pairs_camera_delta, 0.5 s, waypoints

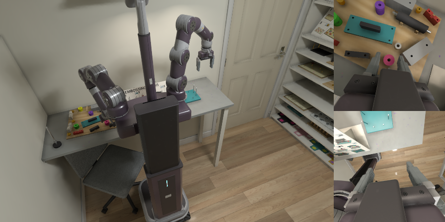R 270 -310 1437, 5 76 65, 94 -26 22, 94. L -471 64 1556, -33 26 91, 82 -40 41, 50. Base. Camera 1094, -5 -76 -65

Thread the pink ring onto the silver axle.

R: position x=+0 y=+0 z=+0 | L: position x=+2 y=+0 z=+1 rotation rx=-0.3 ry=+0.2 rz=-0.2 | base forward=+0 left=+0 turn_left=+0.0
